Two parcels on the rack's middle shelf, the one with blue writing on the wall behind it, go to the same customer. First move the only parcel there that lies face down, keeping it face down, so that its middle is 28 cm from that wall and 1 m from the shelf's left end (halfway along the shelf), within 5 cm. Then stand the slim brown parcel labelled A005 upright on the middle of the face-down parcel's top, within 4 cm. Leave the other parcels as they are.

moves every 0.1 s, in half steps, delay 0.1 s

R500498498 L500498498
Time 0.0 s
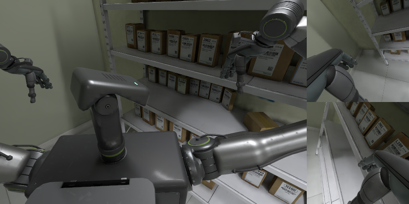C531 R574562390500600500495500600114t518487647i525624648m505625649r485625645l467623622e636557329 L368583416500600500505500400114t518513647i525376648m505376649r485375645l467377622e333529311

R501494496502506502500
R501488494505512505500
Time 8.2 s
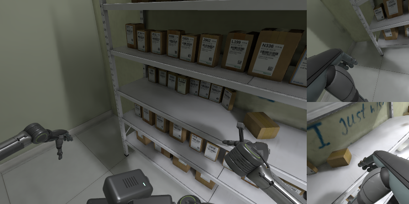C531 R593629374500560580599509493114t518487647i525624648m505625649r485625645l467623622e619642287 L368677415500600500505500400114t518513647i525376648m505376649r485375645l467377622e332622311

R500520498e493522495 L500520498e504524497
Re500512500 L500512498e500514500
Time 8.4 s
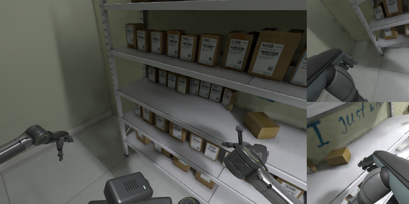C531 R593630374500560580599509493114t518487647i525624648m505625649r485625645l467623622e618644286 L368679416500600500505500400114t518513647i525376648m505376649r485375645l467377622e333623311

hold
hold
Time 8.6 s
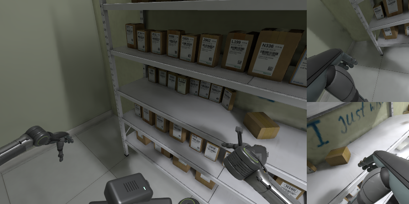C531 R593631374500560580599509493114t518487647i525624648m505625649r485625645l467623622e618645286 L368680415500600500505500400114t518513647i525376648m505376649r485375645l467377622e333625311

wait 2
Rt500496499i500506498m500502499
Rt498486493i500516491m500511494r500506497l500503498
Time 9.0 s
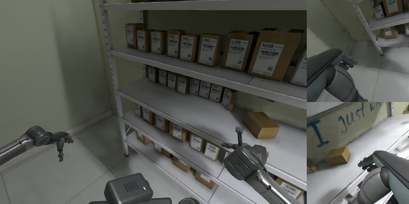C531 R593631374500560580599509493114t518487647i525624648m505625649r485625645l467623622e618645286 L368680415500600500505500400114t518513647i525376648m505376649r485375645l467377622e333625311

Rt498478487i500523485m500518488r500516490l499511493
Rt503475482i500523480m500526481r500525482l499516488
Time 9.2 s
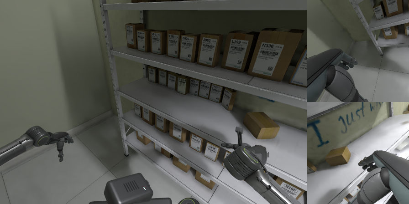C531 R593631374500560580599509493114t517482645i525630646m505628647r485627644l467623622e618645286 L368680415500600500505500400114t518513647i525376648m505376649r485375645l467377622e333625311

Rt501483485m500516485r500524481l497522480
Ri500508492m500511490r500513488
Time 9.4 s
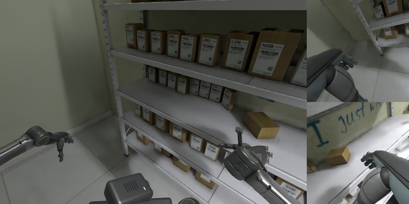C531 R593631374500560580599509493114t517465635i525647634m505644637r485641635l466632616e618645286 L368680415500600500505500400114t518513647i525376648m505376649r485375645l467377622e333625311

Rt499497496i500503497m500504495r500505494
Rl499505494
